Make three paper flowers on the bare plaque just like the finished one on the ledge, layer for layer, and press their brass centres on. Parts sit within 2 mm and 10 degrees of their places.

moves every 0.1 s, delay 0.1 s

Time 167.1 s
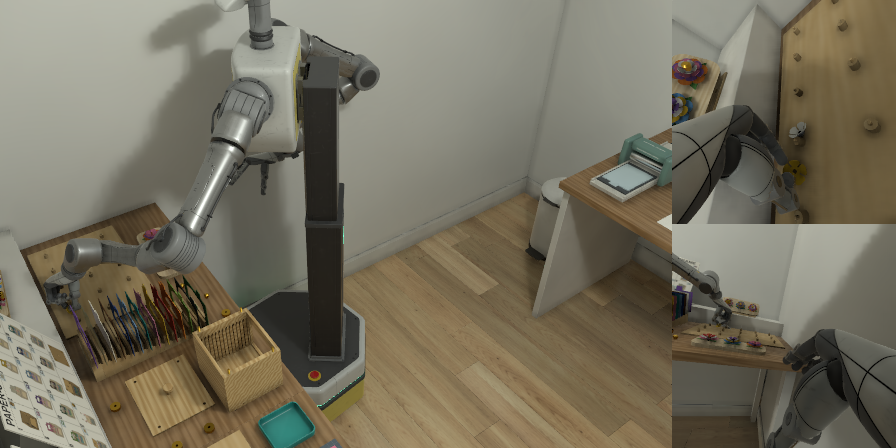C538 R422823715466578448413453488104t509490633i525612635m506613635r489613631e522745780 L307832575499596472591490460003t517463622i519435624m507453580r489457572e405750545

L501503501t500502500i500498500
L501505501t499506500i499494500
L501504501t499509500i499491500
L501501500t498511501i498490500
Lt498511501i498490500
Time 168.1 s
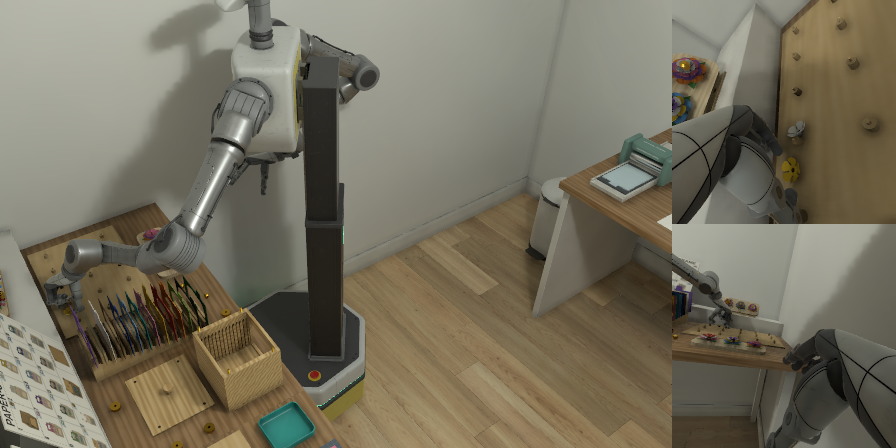C538 R422823715466578448413453488104t509490633i525612635m506613635r489613631e522745780 L307832575499596472591490460029t515481622i517418624m507453580r489457572e405750545

L501491501
hold
hold
hold
L500503501500501500500t500496500i500502500
L499508502t501495500i500504500
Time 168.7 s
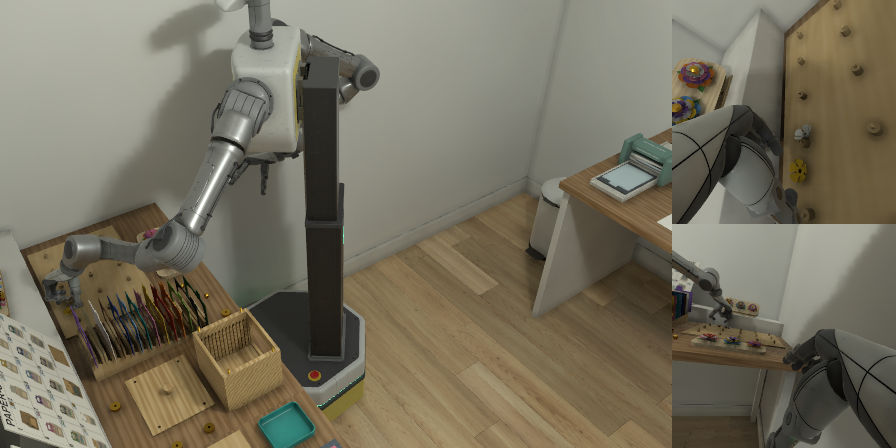C538 R422823715466578448413453488104t509490633i525612635m506613635r489613631e522745780 L307829575499596472591490460029t515481622i517418624m507453580r489457572e405749544

L499510502500501500500i501505500
L500509501500501501500i501503499m500500499r500500499
L500508501t500501500i500501500m499500500r500500499
L501507500t499500500i500502500
L501504500500500500500t500498500i500503500m500500498r500500498
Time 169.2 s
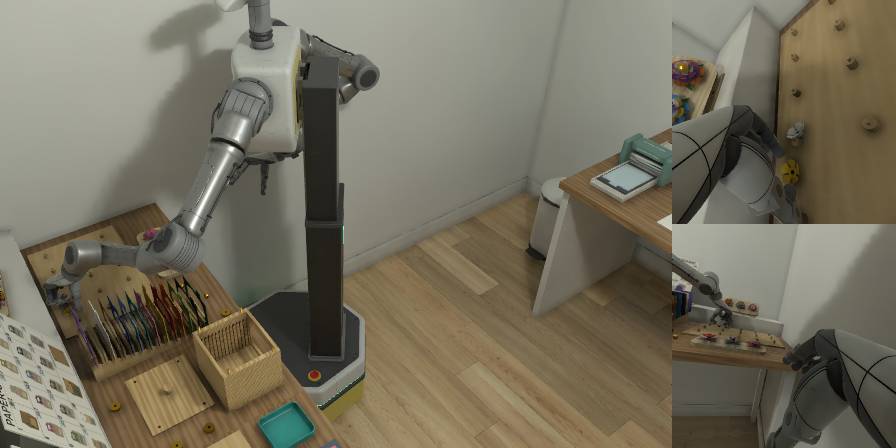C538 R422823715466578448413453488104t509490633i525612635m506613635r489613631e522745780 L306834575498596472590490459022t515476622i517423623m507453580r489457571e405751546

Lt500499500i500501500m501500500r500500501
Lt500499500i500499500
Lm500500502
Lt500499500i500502500
Lt501495500i501506500
Lt501492500i501509500
